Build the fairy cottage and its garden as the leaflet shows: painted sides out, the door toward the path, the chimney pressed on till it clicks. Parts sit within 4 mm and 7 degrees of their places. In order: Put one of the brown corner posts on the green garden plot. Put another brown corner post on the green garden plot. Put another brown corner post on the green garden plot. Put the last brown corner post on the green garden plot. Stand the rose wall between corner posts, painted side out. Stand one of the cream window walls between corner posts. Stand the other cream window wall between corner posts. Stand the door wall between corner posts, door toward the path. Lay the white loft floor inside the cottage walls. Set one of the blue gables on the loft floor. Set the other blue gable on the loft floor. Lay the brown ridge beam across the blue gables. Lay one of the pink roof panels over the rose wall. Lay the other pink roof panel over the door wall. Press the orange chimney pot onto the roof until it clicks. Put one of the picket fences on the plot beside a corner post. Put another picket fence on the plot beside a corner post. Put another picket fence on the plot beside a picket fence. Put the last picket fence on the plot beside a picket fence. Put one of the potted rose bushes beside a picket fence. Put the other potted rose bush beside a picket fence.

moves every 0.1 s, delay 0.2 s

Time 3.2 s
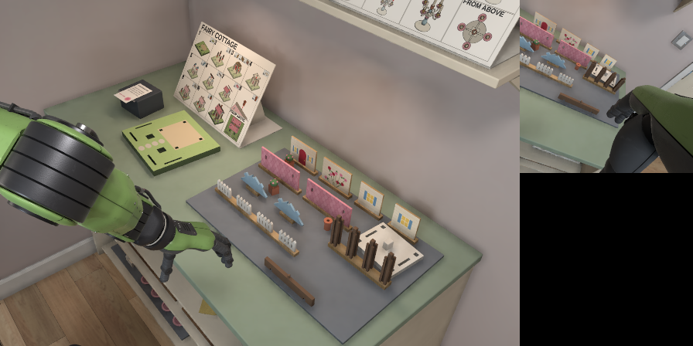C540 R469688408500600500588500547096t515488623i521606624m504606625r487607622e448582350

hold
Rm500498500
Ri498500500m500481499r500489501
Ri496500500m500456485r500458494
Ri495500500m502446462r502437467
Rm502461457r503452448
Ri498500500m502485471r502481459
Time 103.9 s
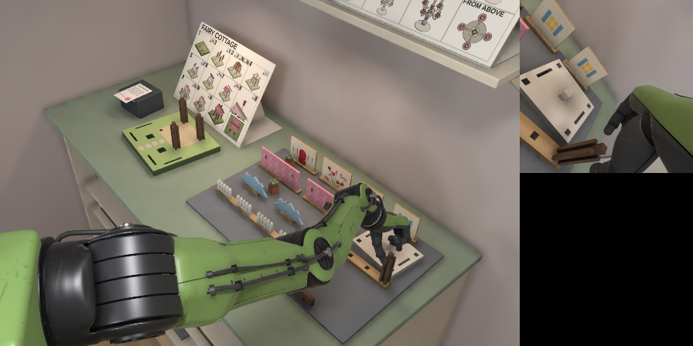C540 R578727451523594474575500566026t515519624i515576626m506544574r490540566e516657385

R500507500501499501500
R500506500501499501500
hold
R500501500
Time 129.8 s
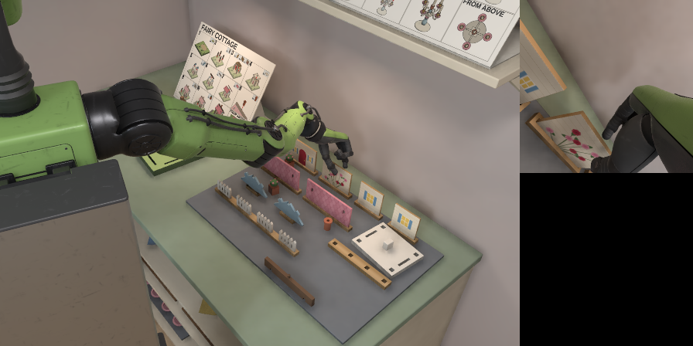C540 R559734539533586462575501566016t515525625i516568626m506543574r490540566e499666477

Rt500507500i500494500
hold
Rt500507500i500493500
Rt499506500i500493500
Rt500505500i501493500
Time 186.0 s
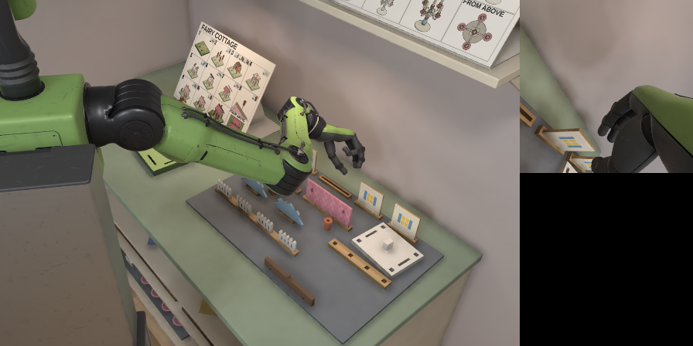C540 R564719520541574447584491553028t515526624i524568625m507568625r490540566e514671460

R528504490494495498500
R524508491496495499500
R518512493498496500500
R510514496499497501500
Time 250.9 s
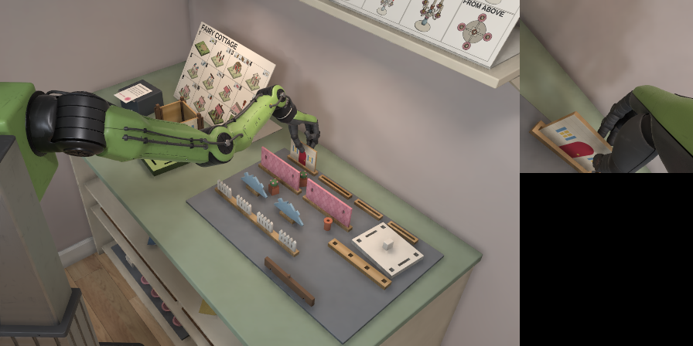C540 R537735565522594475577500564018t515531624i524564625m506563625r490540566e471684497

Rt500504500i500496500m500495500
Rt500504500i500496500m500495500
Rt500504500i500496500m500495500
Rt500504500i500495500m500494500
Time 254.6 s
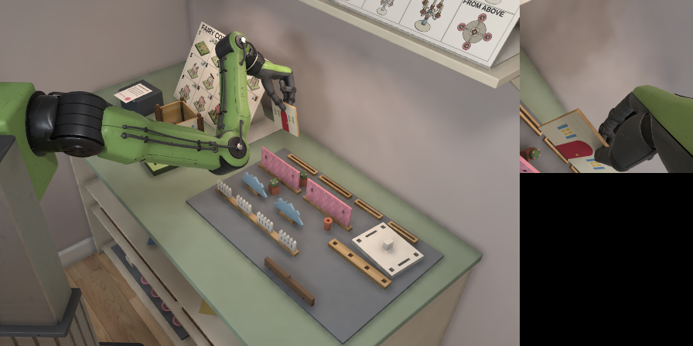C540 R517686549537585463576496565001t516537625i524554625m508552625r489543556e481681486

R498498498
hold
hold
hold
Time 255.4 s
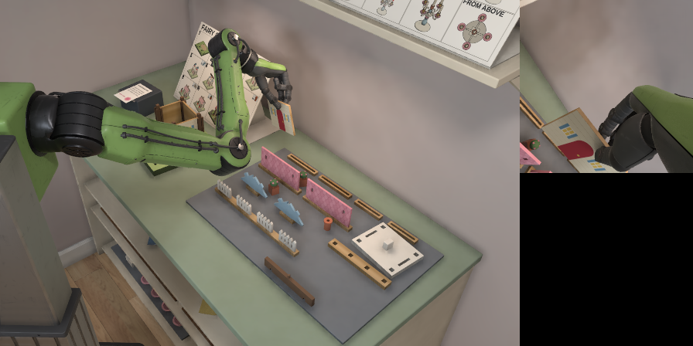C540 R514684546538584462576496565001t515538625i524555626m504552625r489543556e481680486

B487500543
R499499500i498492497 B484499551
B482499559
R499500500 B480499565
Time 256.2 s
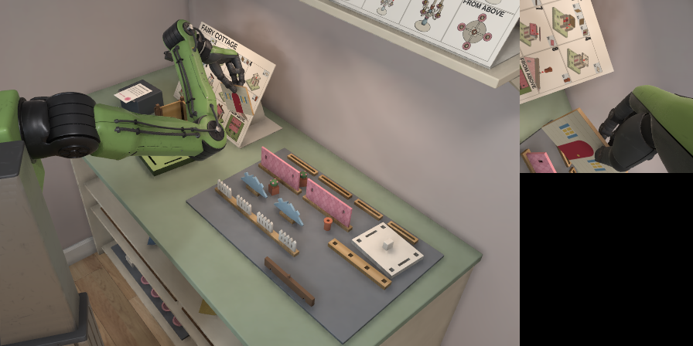C540 R480684569547584473555496584001t515537625i524555625m504552625r489543556e465681502

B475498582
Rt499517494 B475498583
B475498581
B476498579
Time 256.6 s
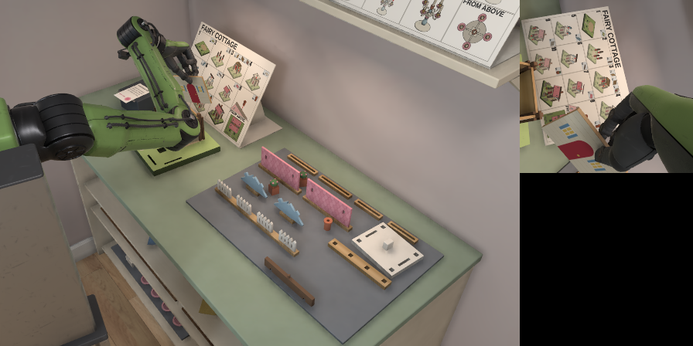C540 R445684581552584486532496595001t515537625i524555625m504552625r489543556e447681512

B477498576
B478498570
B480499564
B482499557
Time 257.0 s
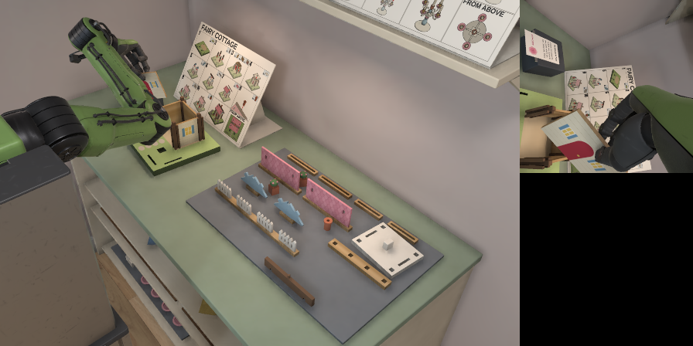C540 R410684584554584498509496600001t515537625i523554625m504552625r489543556e428681517

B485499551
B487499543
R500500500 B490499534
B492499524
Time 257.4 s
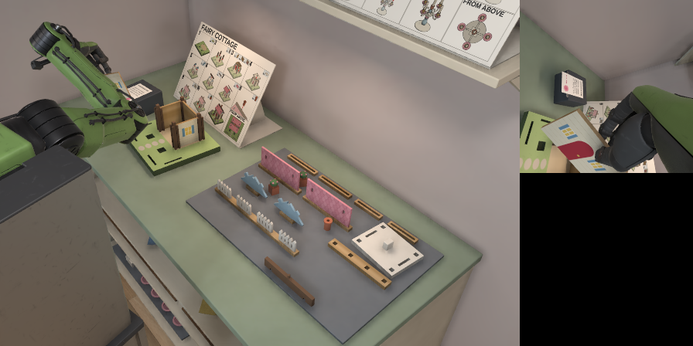C540 R385684580553584508492496600001t515537625i523554625m504552625r489543556e414681518

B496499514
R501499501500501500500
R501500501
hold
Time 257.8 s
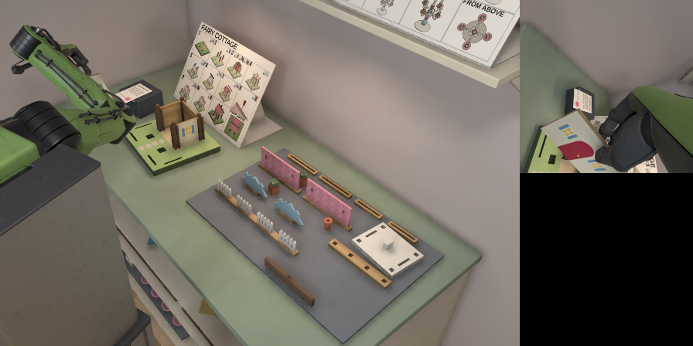C540 R374684577553584512484496599001t515537625i523554625m504552625r489543556e408681517

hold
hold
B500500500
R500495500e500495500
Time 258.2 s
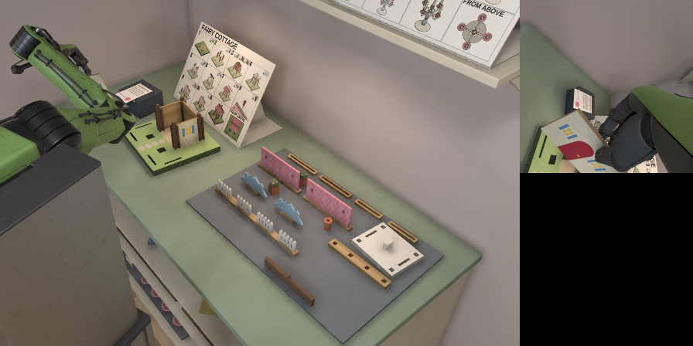C540 R374684578553584511485496599001t515537625i523554625m504552625r489543556e408680518

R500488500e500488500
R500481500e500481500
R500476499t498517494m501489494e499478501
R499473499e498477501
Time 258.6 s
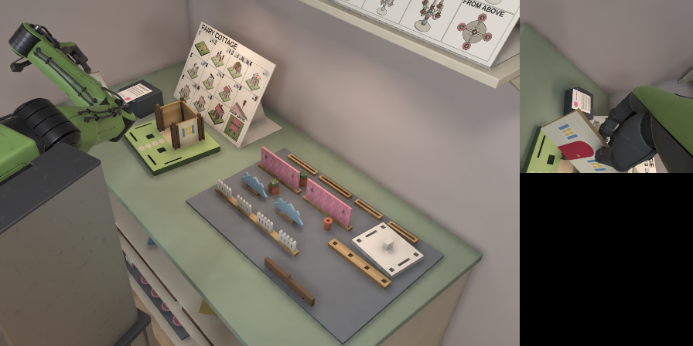C540 R374681578553584511485496599001t515537625i523554625m504552625r489543556e408678518

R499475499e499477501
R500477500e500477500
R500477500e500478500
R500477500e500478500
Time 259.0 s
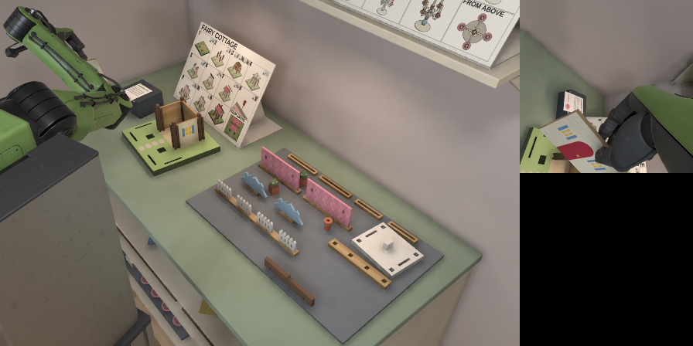C540 R374671578553584511485496599001t514537625i523554625m506552625r489543556e407668518

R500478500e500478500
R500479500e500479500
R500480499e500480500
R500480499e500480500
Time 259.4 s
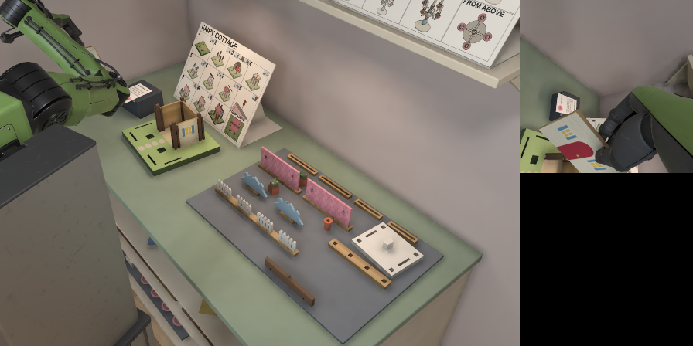C540 R374661578553584511485496599001t514537625i523554625m506552625r489543556e407659518

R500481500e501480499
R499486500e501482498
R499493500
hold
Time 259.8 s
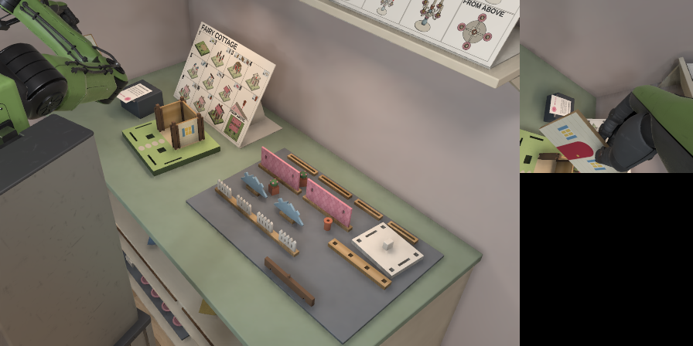C540 R374653578553584511485496599001t514537625i523554625m506552625r489543556e407650518

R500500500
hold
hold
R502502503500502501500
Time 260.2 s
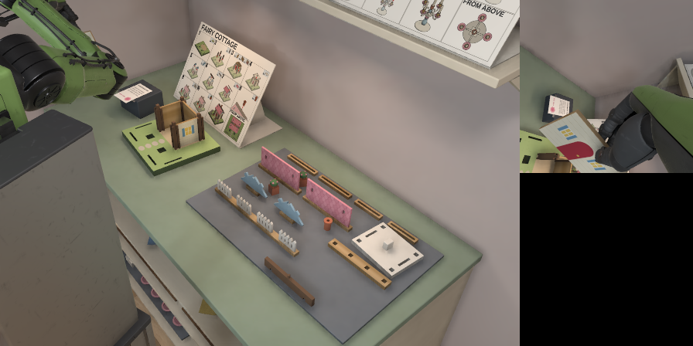C540 R374651578553584511485496599001t514537625i523554625m506552625r489543556e408648518

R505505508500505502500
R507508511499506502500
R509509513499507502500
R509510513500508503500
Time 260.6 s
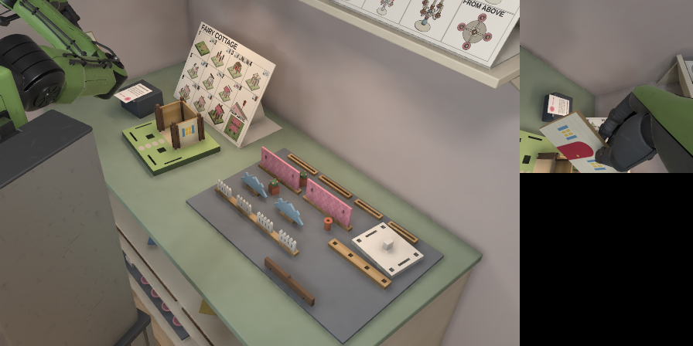C540 R375652579552585510488496599001t514537625i523554625m506552625r489543556e408648518

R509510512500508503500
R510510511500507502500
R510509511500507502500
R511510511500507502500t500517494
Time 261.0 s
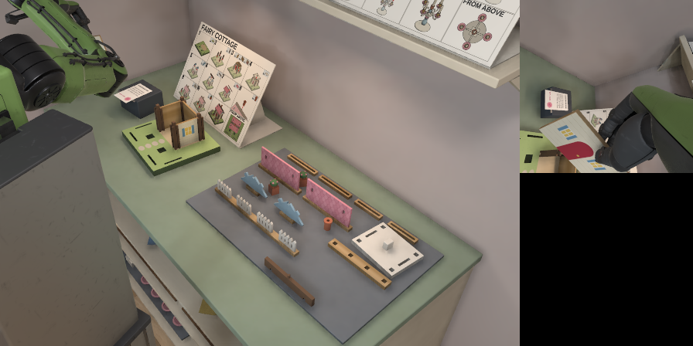C540 R379657585549587503499497600001t514537625i523554625m506552625r489543556e408647518

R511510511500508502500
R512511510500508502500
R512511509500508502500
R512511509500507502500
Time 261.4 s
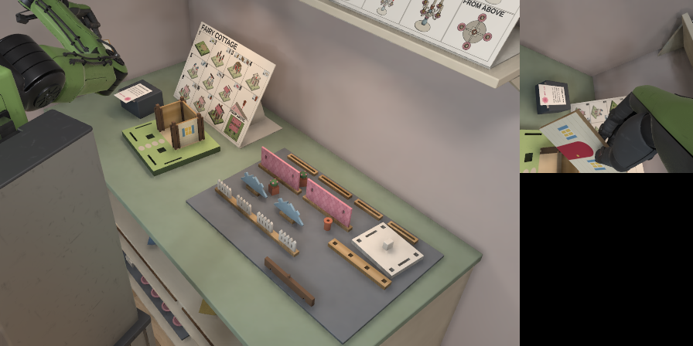C540 R383661589547588497510498599001t515537625i523554625m506552625r489543556e408646519

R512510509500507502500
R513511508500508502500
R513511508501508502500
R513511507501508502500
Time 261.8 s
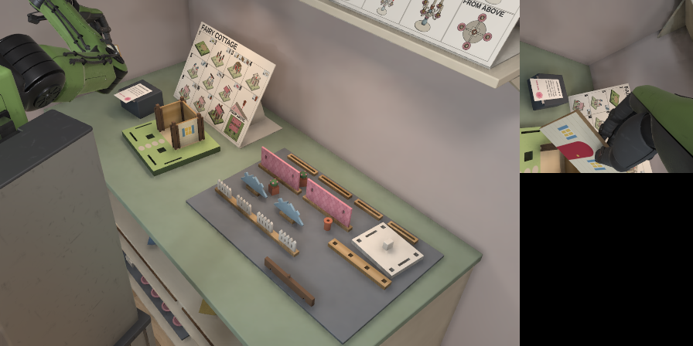C540 R388666593543590491522499598001t515537625i523554625m506552625r489543556e408645519

R514511506500507502500
R514511506500507501500
R514511506501508501500
R515511505501508502500
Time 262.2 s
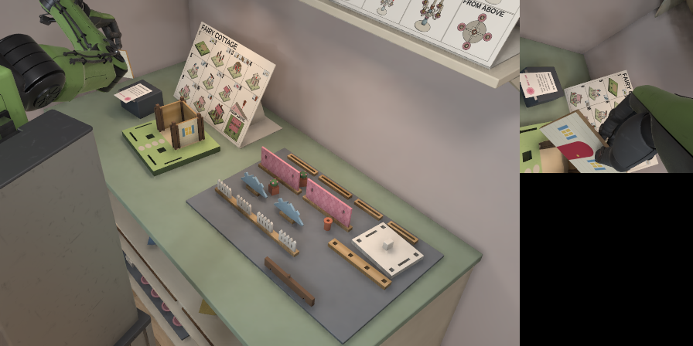C540 R394671596539591487533500594001t515537625i523554625m506552625r489543556e408644520

R515511504500508501500
R515512504500508501500
R515512503501508501500
R515512503501508501500
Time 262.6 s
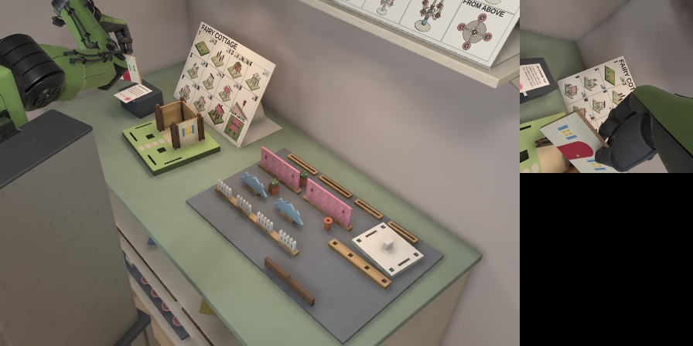C540 R400676598536592483544500590001t515537625i523554625m506552625r489543556e408643520

R516512502500508501500
R516511501500508501500
R516511501501508501500
R516512500501508501500
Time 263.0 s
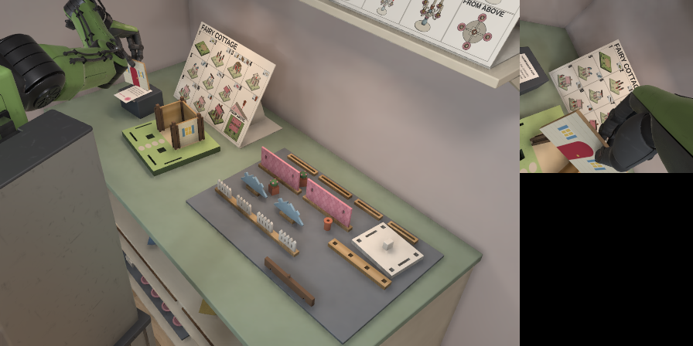C540 R407682600532593479554501584001t515537625i523554625m506552625r489543556e408642521

R516512500501507501500
R517511499501507500500
R517511498501508500500
R517512497501508501500
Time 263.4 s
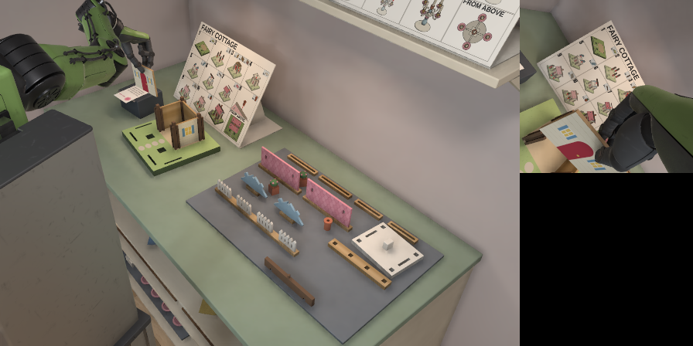C540 R413687600527593476563501577001t515537625i523554625m506552625r489543556e408641521

R517512497501508501500
R517512496501508500500
R515513496501507500500
R511516497501504501500
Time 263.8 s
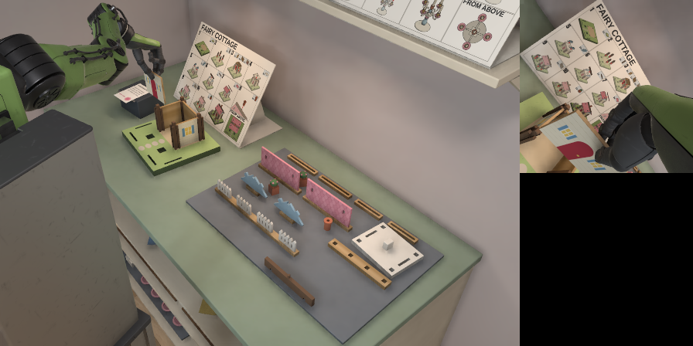C540 R421692599524594474572501569001t515537625i523554625m506552625r489543556e409640521

R506518497501502501500
R502517498
R500514499501500501500
R500508499
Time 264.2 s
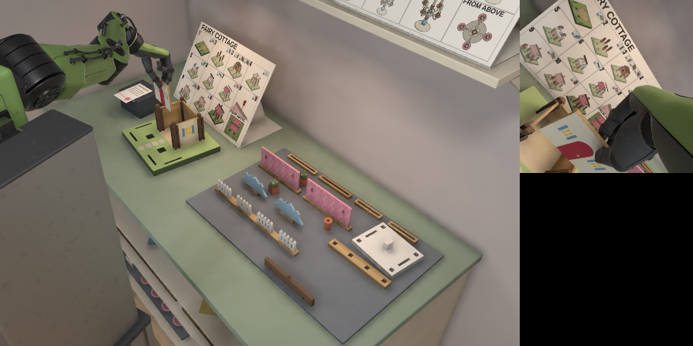C540 R426699598521594474577501564001t515537625i523554625m506552625r489543556e408640521

hold
hold
hold
hold
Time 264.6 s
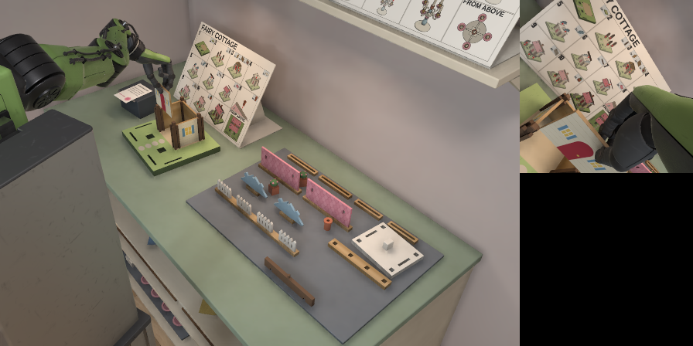C540 R426703597520595475577501564001t515537625i523554625m506552625r489543556e407641521

hold
R499500500
hold
hold
Rt501517494i499494497m499488493
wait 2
R500499499500501500500
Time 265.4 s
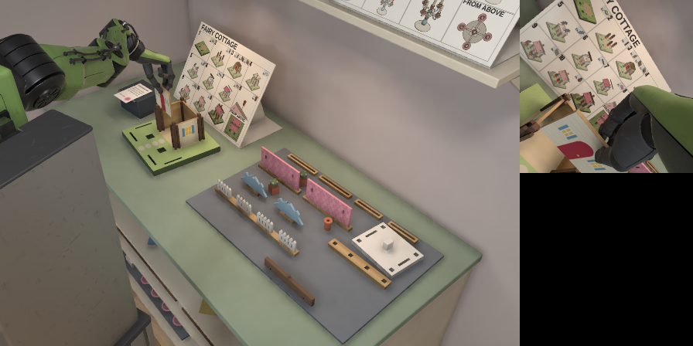C540 R426703597520595475577501564001t515537625i524554625m505552625r489543556e407641521

R501499499500502500500
hold
hold
hold
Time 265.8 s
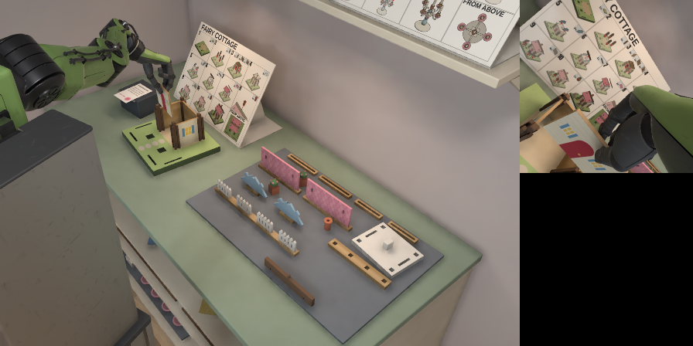C540 R426703597520595474578501563001t515537625i524554625m504551625r489543556e407641521

R500500500
R500501500
R500502500
R499503500e500504500
R499504500
R500503500
R500503500t499517494i498493498e500503500
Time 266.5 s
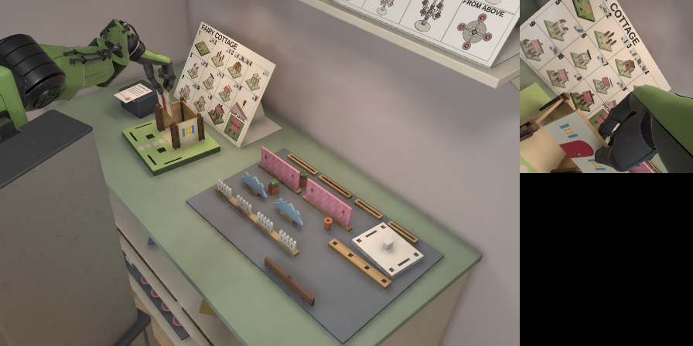C540 R426704597519595475578501563001t515537625i524554625m504551625r489543556e407642521

R500504499e500505500
R500504500e500504499
R500502500
R500502500
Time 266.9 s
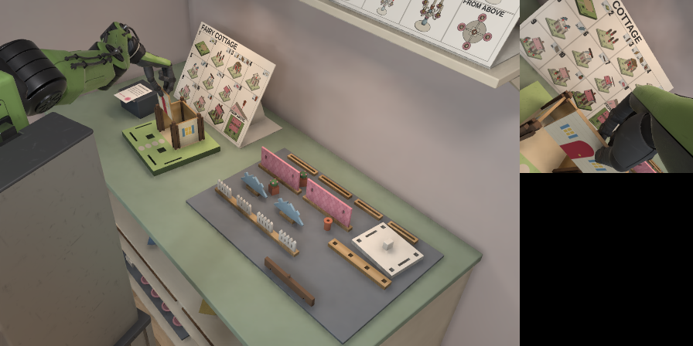C540 R426706597520595474578501563001t514537625i523554625m504551625r489543556e407644521

hold
hold
R499500500
R499497500
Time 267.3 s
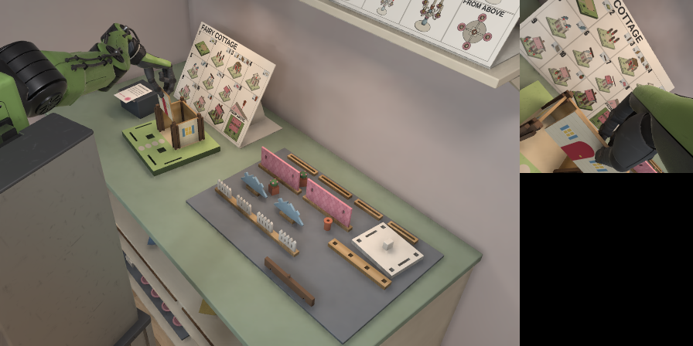C540 R426707597520595474578501563001t514537625i523554625m504551625r489543556e407644521

R499493501
R500491501
R500491500
hold
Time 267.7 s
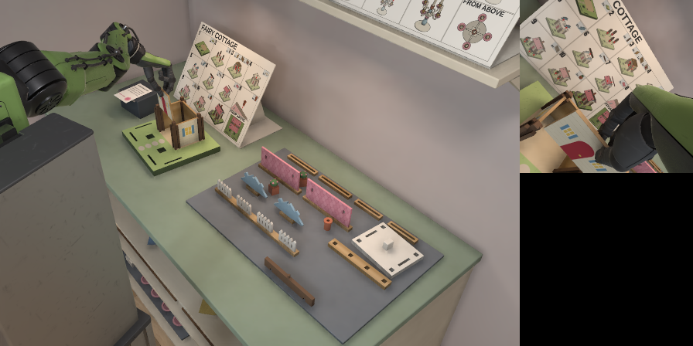C540 R426705597520595474578501563001t514537625i523554625m504551625r489543556e407644521

R500497499500500500500
hold
R500499500500500500500
hold
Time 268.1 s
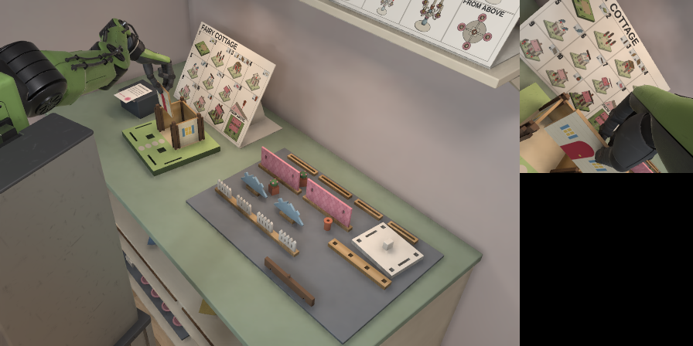C540 R426703597520594474578501562001t514537625i523554625m504551625r489543556e408644521

R500495500e500496500
R500487500e500488500
R500481500t499517494m501490495e500482500
R500481499e500482500
R500487499e500488500
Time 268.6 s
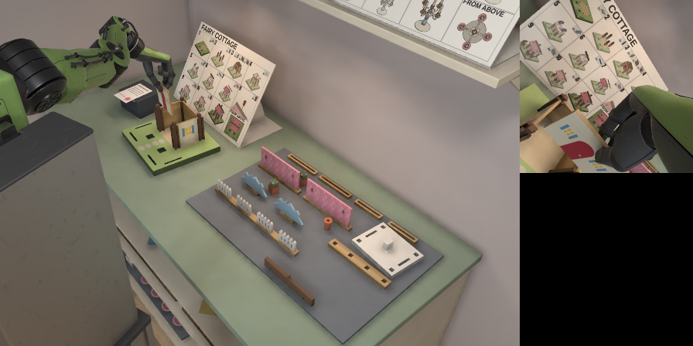C540 R426701597520594474578501562001t514537625i523554625m504551625r489543556e408641521

hold
hold
hold
hold
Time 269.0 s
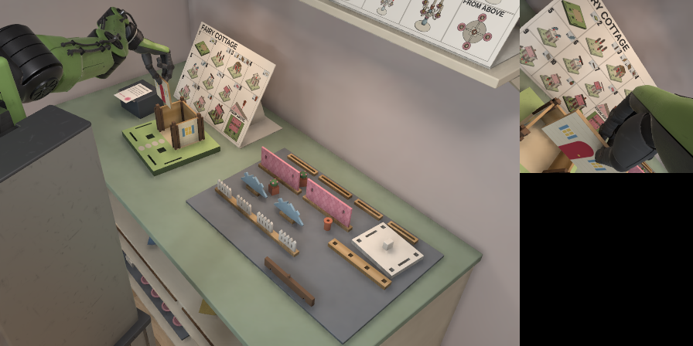C540 R426695597520594474578501562001t514537625i523554625m506552625r489543556e408636521

R500499499
R499501499
R499505500500499501500
R500508500499499502500
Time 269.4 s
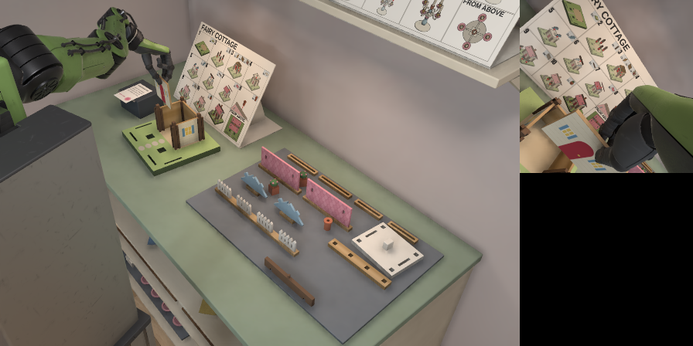C540 R426695597520594474578501562001t514537625i523554625m506552625r489543556e408636521

R500509500499499502500
R500509501500499502500
R500509501500498503500
R500508500
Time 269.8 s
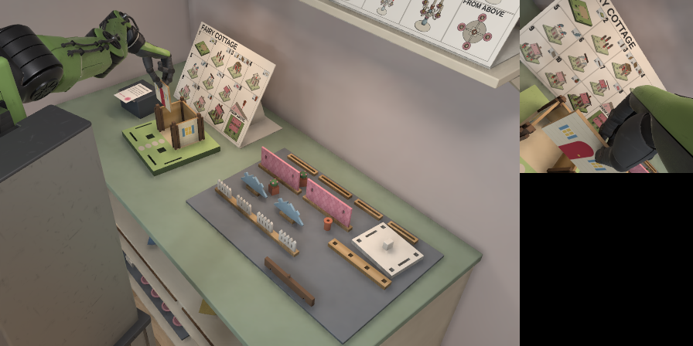C540 R426699597518595473577503563001t514537625i523554625m506552625r489543556e407636522

R500507500500499502500
R500505500500499502500
hold
hold
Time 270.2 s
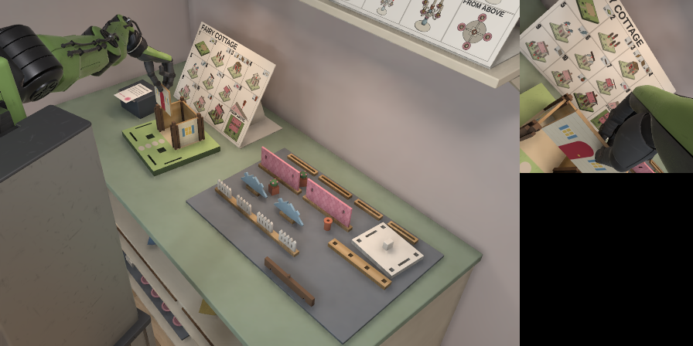C540 R426702598515595473576506565001t514537625i523554625m506552625r489543556e405635522

hold
R500497499500500499500
R500495499500501499500
R500493500500501499500
R500492500500501498500
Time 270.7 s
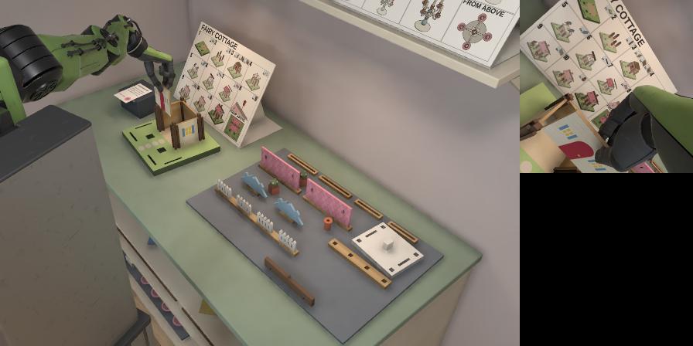C540 R426702598516595473576506565001t514537625i523554625m506552625r489543556e405634522

R500492499
R500494499500501499500
hold
hold
